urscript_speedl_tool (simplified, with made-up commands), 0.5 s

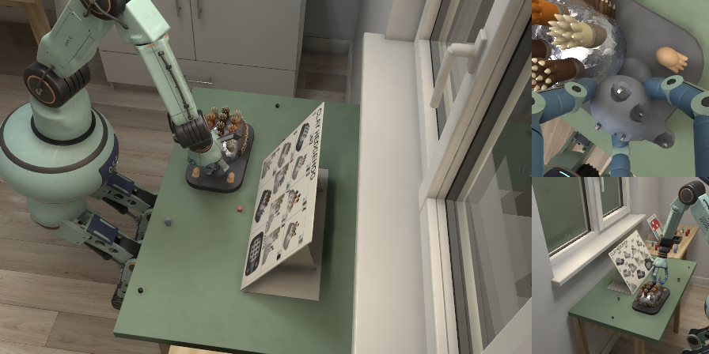R -122 1125 968, 11 90 42, -19 44 -88, 45, tips 0 -31 146, 26 16 146, -26 15 146. Base. Camera 1210, 2 78 63, 100 -2 0

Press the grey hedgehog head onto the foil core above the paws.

speedl(in_tool([0.000, 0.006, 0.011, 0.00, 0.00, 0.00]), a=5)
rq_move(201)
set_thumb([0.000, 0.000, 0.000])
set_index([0.000, 0.000, 0.000])
set_middle([0.000, 0.000, 0.000])
set_base([0.000, 0.000, 0.000])
